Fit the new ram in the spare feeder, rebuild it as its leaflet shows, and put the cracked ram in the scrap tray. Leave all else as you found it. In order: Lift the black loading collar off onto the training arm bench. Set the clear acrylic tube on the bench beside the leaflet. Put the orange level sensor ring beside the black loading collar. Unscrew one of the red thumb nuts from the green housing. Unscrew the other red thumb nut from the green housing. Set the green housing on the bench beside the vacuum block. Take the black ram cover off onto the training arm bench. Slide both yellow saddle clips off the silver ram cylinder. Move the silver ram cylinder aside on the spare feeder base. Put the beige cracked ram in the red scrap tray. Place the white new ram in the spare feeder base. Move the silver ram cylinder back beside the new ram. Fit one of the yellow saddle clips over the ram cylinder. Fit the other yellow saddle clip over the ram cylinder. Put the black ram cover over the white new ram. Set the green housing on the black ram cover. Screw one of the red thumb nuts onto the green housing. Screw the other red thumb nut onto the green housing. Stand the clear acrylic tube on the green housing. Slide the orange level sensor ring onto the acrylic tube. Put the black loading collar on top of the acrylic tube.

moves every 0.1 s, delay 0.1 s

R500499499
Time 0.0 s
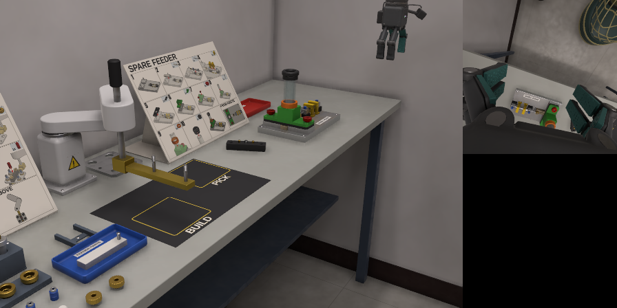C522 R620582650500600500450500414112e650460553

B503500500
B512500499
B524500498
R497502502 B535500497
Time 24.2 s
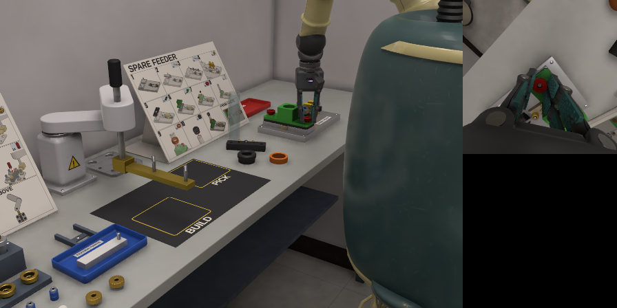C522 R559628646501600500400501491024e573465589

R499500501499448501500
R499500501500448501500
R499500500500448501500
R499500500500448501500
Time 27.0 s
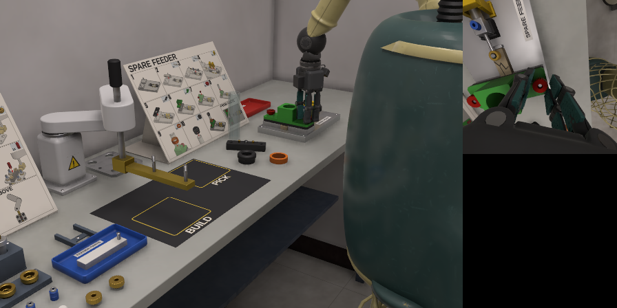C522 R559628646500600500532500405031e611469608

R500500501500555500500
R500500500500555500500
R500500500500555500500
R500499499500555500500
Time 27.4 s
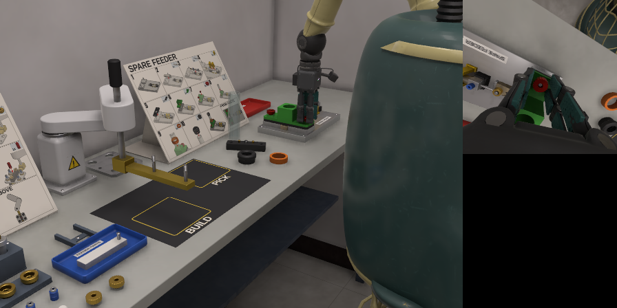C522 R559628646500600500451500413031e594465600

R500499499500555500500
R500499499500555500500
R500500500500555500500
R500500500500555500500
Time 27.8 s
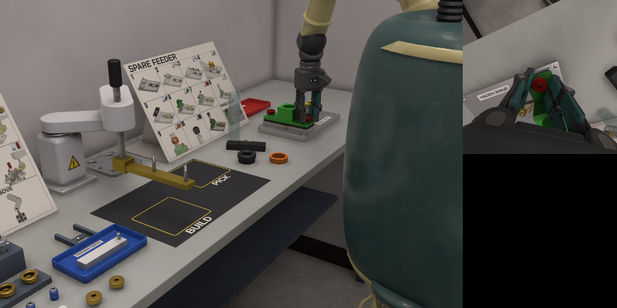C522 R559628646500600500402500478031e579465592

R499500501500555500500
R499500500499555500500
R500499499499555500500
R501500499500554500500
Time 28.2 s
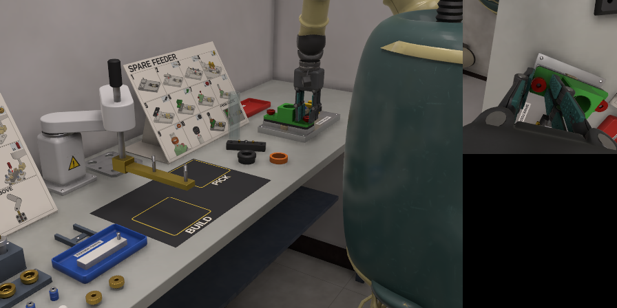C522 R559628646500600499425500566031e559468582

R500500499500554500500
R500500500500555500500
R500500500500555500500
R500500500500555500500
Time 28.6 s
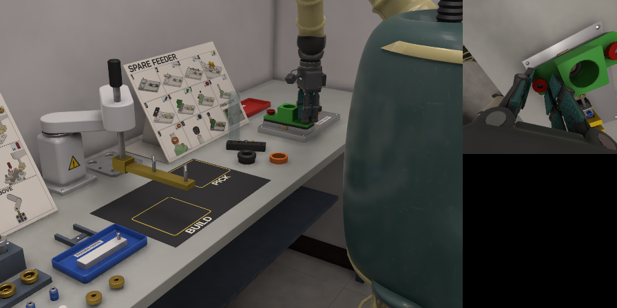C522 R559628646499600500488500599031e546473576

R500500500500555499500
R500500500500551499500
R499500499500532500500
hold
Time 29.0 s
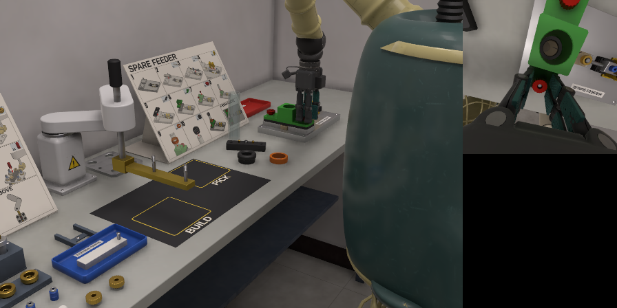C522 R559628646500600500560500580031e530484567

hold
R501500500500500500500
hold
R500500500500500500483
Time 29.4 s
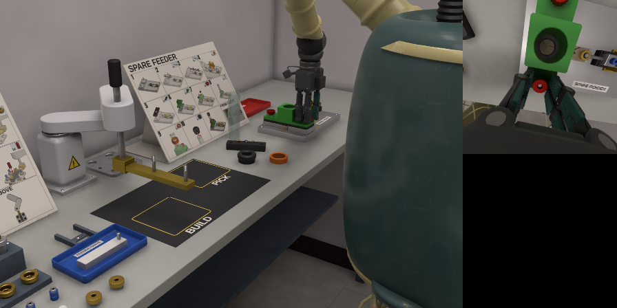C522 R559628646500600500563500577031e529485567

hold
hold
hold
R500499499500496500500
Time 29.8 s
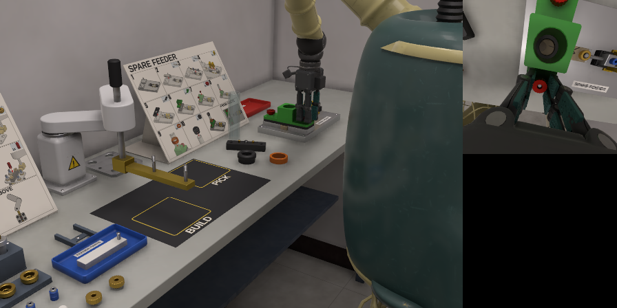C522 R559628646500600500563500577025e529485567

R500500499500477500500
R500500499500456500500
R500500499500446500500
R500500499500444500500e538477518
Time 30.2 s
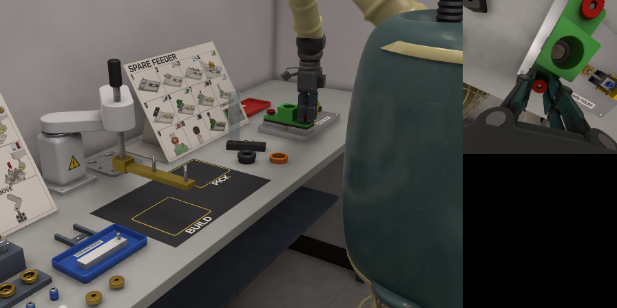C522 R559628646500600500524500597025e535480570

R500500500500444501500
R500500500499445501500
R500500501499445501500
R500500501499445501500
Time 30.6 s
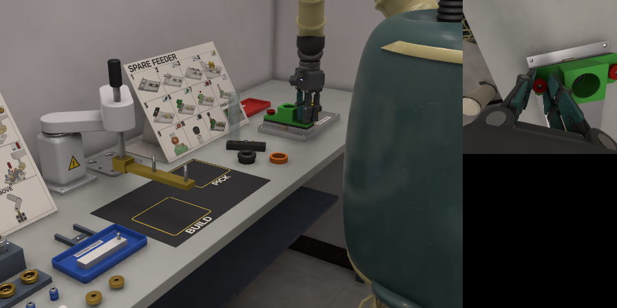C522 R559628646500600500444500583025e551471578

R500500501500445500500
R500500501500445500500
R499500501500445501500
R499500501499445501500
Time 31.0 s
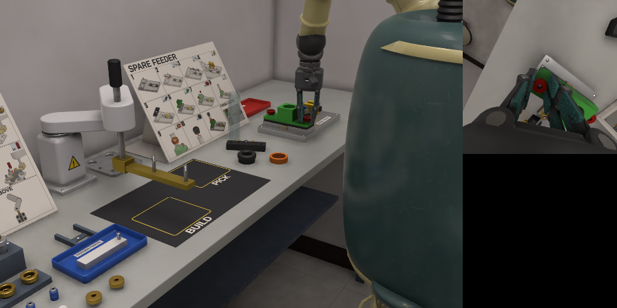C522 R559628646500600500401500514025e568466587

R499500501499444501500
R499500501500444501500
R499500501500445501500
R499500501500445501500
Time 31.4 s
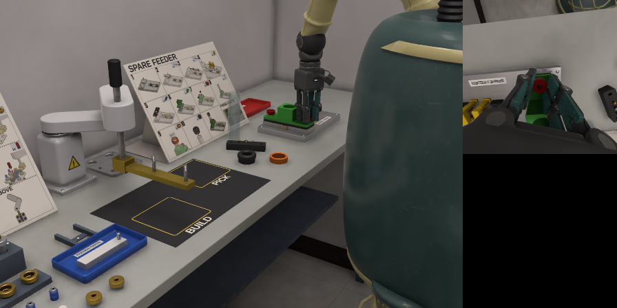C522 R559628646501600500424501436025e583464595

R499500501500445501500
R499500501499445501500
R499500501499445501500
R499500500499445501500
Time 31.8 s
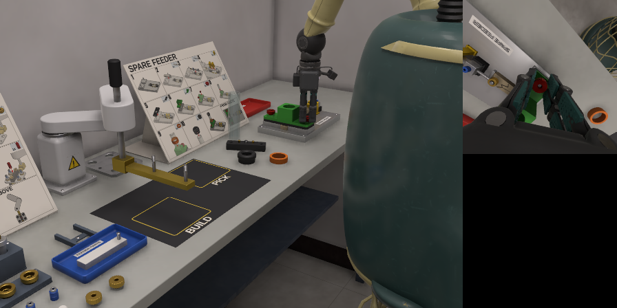C522 R559628646501600500496500400025e598466602

R499500500499445501500
R499500500499445501500
R499500500499445501500
R499500500499445501500
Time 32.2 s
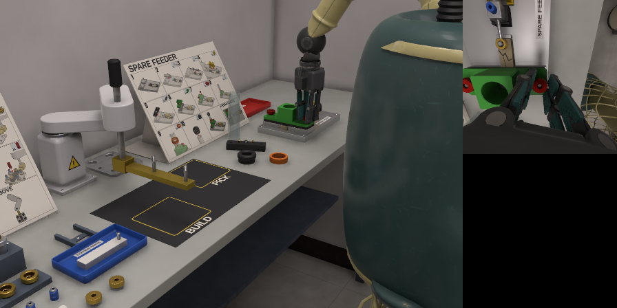C522 R559628646501600501578500438025e620472613

R499500500499445500500
R499500500499449500500
R499500500499468501500
R499499500499488501515
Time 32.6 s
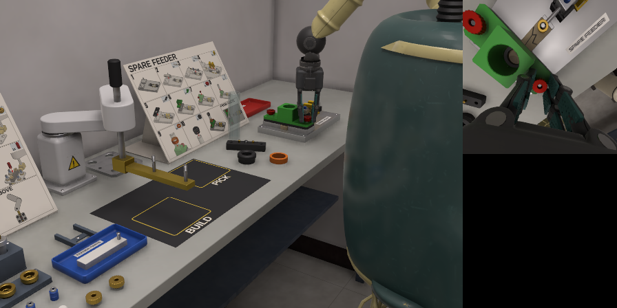C522 R559628646500600501600500499025e633480620

R499499500500498500506
hold
hold
R499500500500505500500
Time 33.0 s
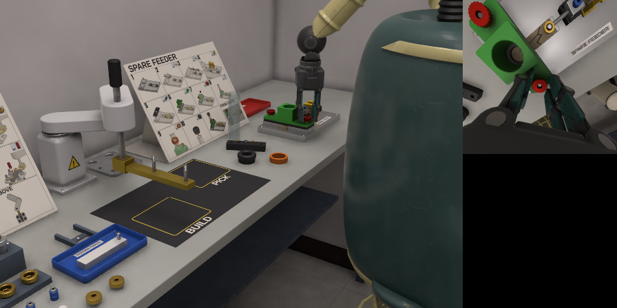C522 R559628646500600501600500504030e636481621

R500500500500524500500
R500500500500544500500
R499500499499554500500
R500500499499556500500
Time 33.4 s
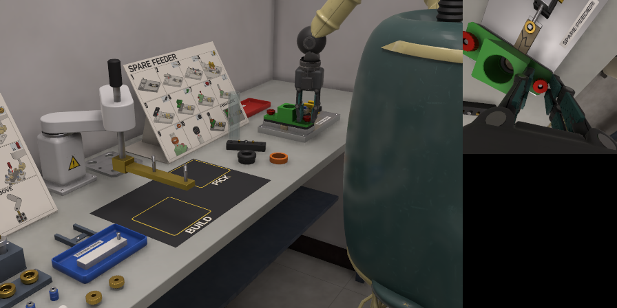C522 R559628646500600500592500461031e629477617

R501500500500556499500
R500499500500556499500
R499499499500555500500
R500499500500555500500
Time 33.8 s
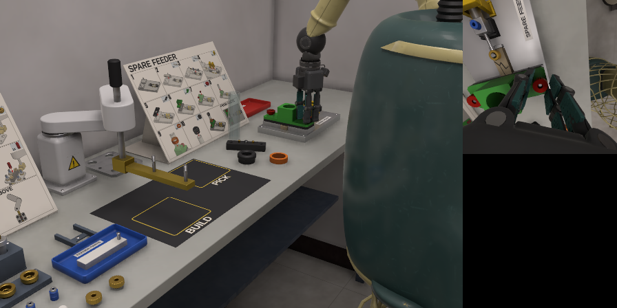C522 R559628646500600500532500405030e610468608

R500499502500555500500
R499500501500555500500
R500500499500555500500
R500499498500555500500
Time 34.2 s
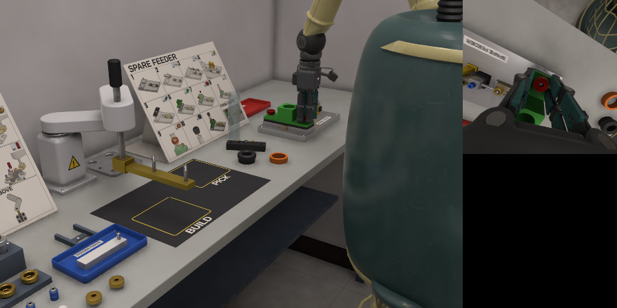C522 R558628646500600500451500413031e594465600

R501499499500555500500
R500500500500555500500
R500500500500555500500
R499500500500555500500
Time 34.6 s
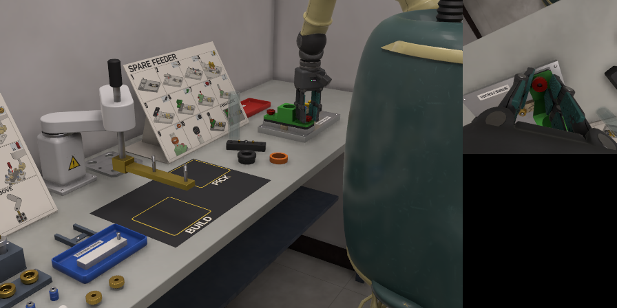C522 R559628646500600500402500478031e579464592

R499500501499555500500
R500500500499555500500
R500500499500555500500
R500500499500555499500
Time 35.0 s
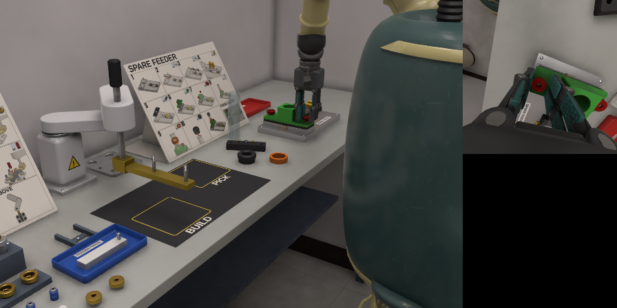C522 R559628646499600500418500558031e564467584

R500499499500555500500
R499499500500555500500
R500500501500555500500
R500500501500554500500
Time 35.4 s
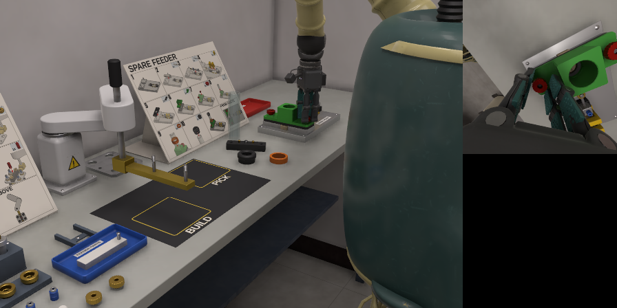C522 R559628646499600500488500599031e546473575

R500501500500555500500
R501500499500551500500
R500500499500532500500
hold
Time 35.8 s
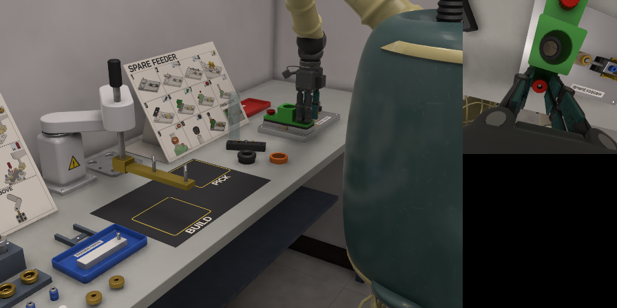C522 R559628646499600500560500580031e530484567

R501500500
hold
hold
hold
R500499500500500500484
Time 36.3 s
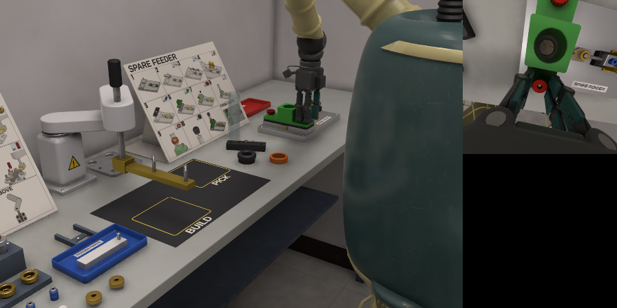C522 R559628646499600500563500578031e529485567

hold
hold
R499500500
R499500500500488500500
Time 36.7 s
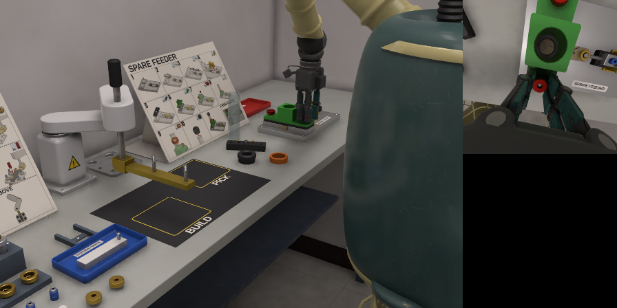C522 R559628646499600500563500578024e529485567

R499500500500466500500
R499500500500450500500
R500500500500444500500
R499500500500443501500e540477519
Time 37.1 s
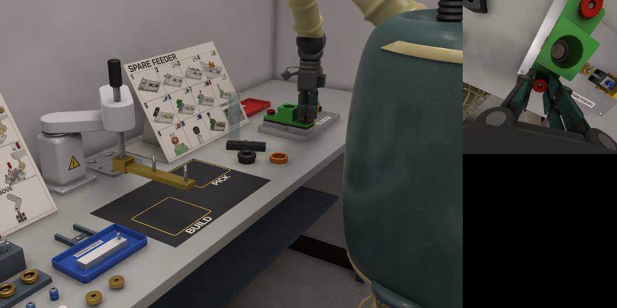C522 R559628646500600500525500597024e536479570

R499500500500444501500
R499500500500444501500
R499500501499444501500
R499501501499444501500
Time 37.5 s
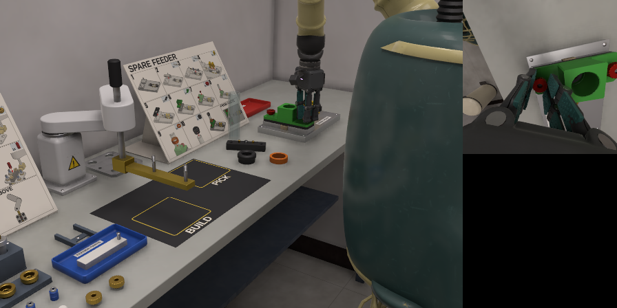C522 R559628646500600500444500583024e552470578

R499501501500444501500
R499501501500444501500
R499501501500444501500
R499501501500444501500
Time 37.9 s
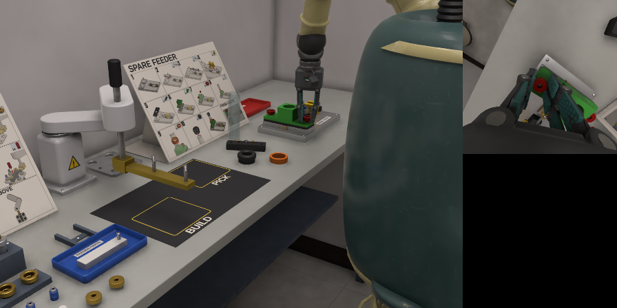C522 R559628646500600500401500514024e570466587

R499501501500444500500
R499501501500444500500
R499501501499444501500
R499500501499444501500
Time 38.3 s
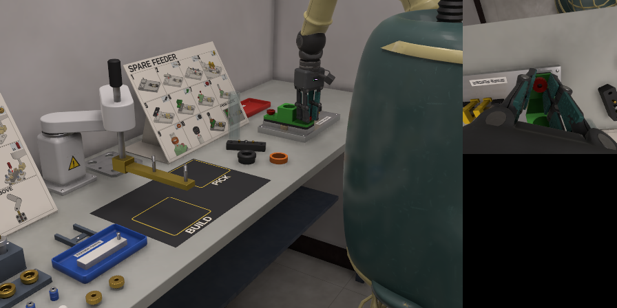C522 R559628646501600500423501436024e585464595

R499501501500444501500
R499500501500444501500
R499500500500444501500
R499500500500444501500
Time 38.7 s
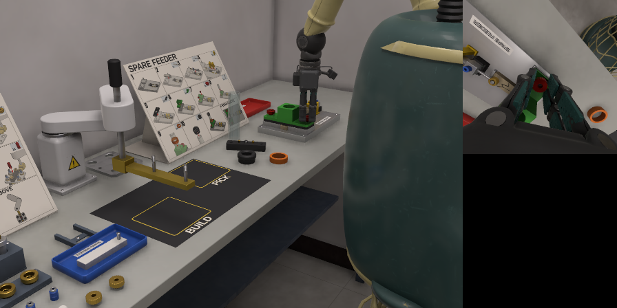C522 R559628646501600500496500400024e600466603

R499500501499444501500
R499500501499445501500
R499501500500445501500
R499501500500444500500
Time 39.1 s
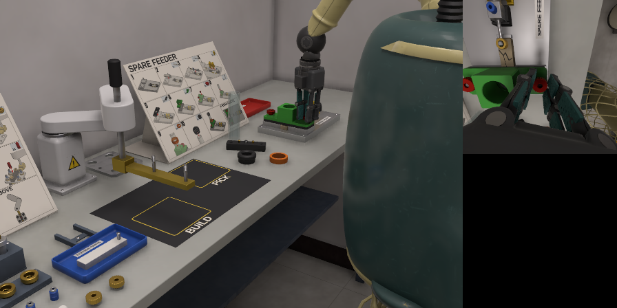C522 R559628646501600500571500429024e618471612

R499501501499444500500
R499501501499456501500
R499500501500479501500
R499500501500495501515
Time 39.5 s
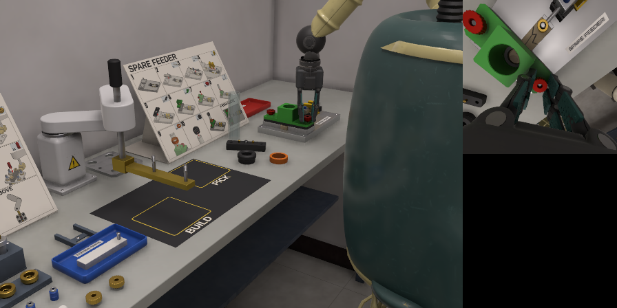C522 R559627646501600500600499499024e635480620

R499500501500499501507
hold
hold
R498500499500513499500
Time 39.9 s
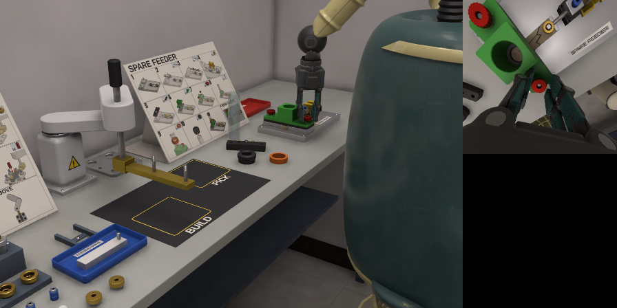C522 R559627646500600500600500504031e637481621

R499500499500535499500e474484488
R499499500500550500500
R500499500500555500500
R500499499500556500500
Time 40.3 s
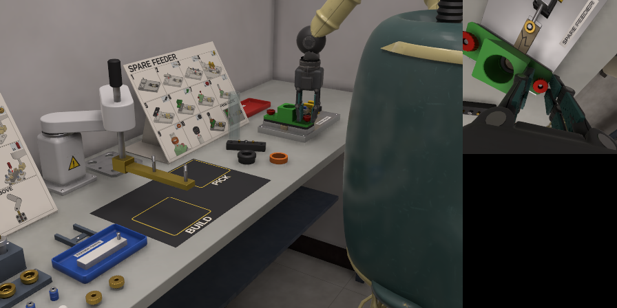C522 R559628646500600500592500461031e627476616

R500500499500555499500
R500500500500555499500
R500500500500555500500
R500500501500555500500
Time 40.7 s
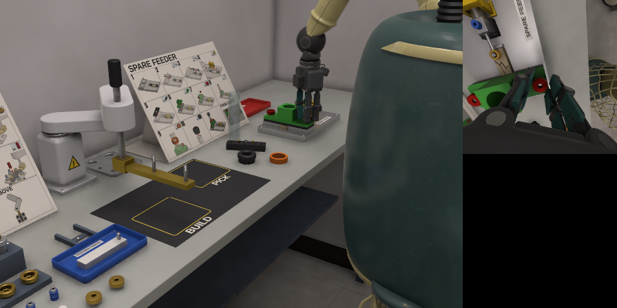C522 R559628646501600500532499405031e608468607

R500500500500555500500
R500499499500556500500
R499499499500555500500
R500499499500555500500
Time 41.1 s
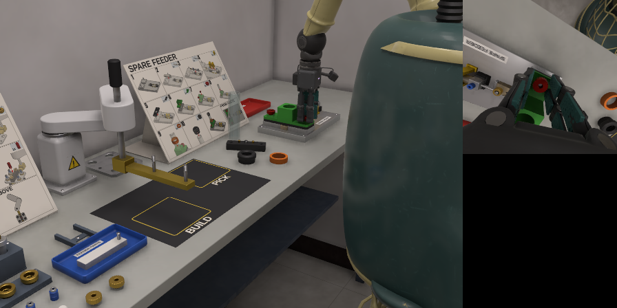C522 R559628646500600500451500413031e593465599

R500500500500555500500
R500500500500555500500
R500499500500554500500
R500499501500555500500
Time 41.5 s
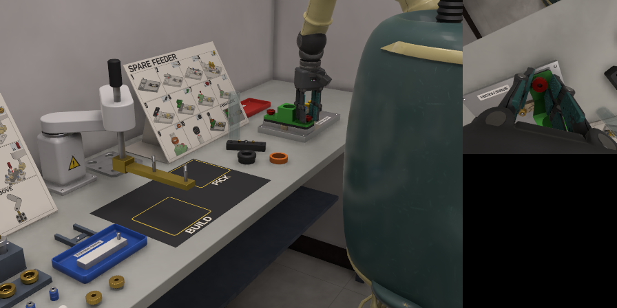C522 R559628646500600500402499478031e578465591

R499500500499555500500
R500500500500555499500
R500500499500555499500
R499500499500555500500
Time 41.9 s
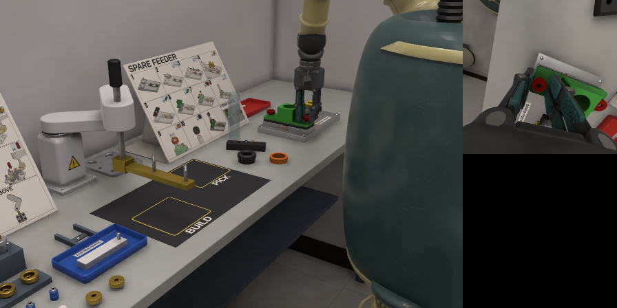C522 R559628646500600500418500558031e561468583

R500500500500555500500
R500500501500555500500
R499500500500554500500
R499500500500555500500
